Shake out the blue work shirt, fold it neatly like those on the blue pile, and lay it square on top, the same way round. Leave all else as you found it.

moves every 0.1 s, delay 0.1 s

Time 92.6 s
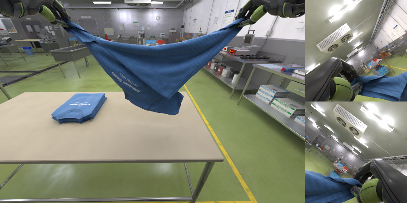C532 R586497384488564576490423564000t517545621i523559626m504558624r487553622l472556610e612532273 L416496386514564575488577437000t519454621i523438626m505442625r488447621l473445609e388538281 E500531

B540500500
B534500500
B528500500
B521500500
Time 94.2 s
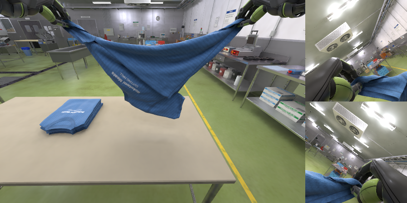C532 R586496384488564576490423563000t517545621i523559626m504558624r487553622l472556610e613532276 L416496386514564576488577437000t519454621i523438626m505442625r488447621l473445609e388538285 E500531

hold
hold
hold
hold
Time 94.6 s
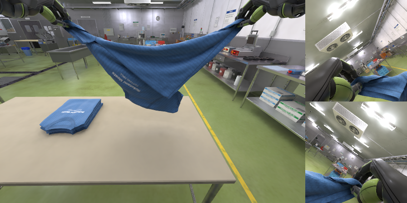C532 R586496384488564576490423563000t517545621i523559626m504558624r487553622l472556610e612532276 L416496386514564576488577437000t519454621i523438626m505442625r488447621l473445609e388538284 E500531

hold
hold
hold
hold
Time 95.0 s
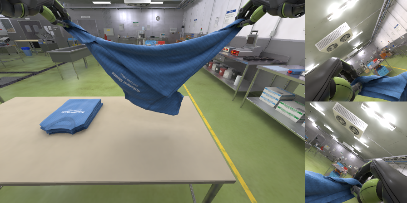C532 R586496384488564576490423563000t517545621i523559626m504558624r487553622l472556610e612532276 L416496386514564576488577437000t519454621i523438626m505442625r488447621l473445609e388538285 E500531

hold
hold
hold
hold
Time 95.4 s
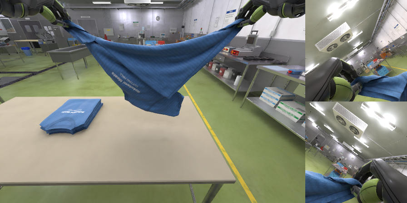C532 R586496384488564576490423563000t517545621i523559626m504558624r487553622l472556610e612532276 L416496386514564576488577437000t519454621i523438626m505442625r488447621l473445609e388538285 E500531

hold
hold
hold
hold
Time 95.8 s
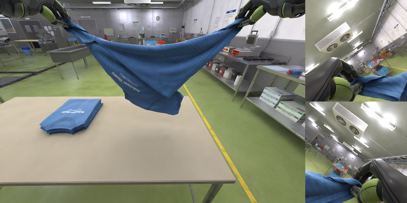C532 R586496384488564576490423563000t517545621i523559626m504558624r487553622l472556610e612532276 L416496386514564576488577437000t519454621i523438626m505442625r488447621l473445609e388538285 E500531

hold
hold
hold
hold
hold
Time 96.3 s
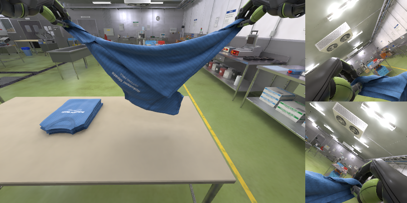C532 R586496384488564576490423563000t517545621i523559626m504558624r487553622l472556610e612532276 L416496386514564576488577437000t519454621i523438626m505442625r488447621l473445609e388538285 E500531

hold
hold
hold
hold
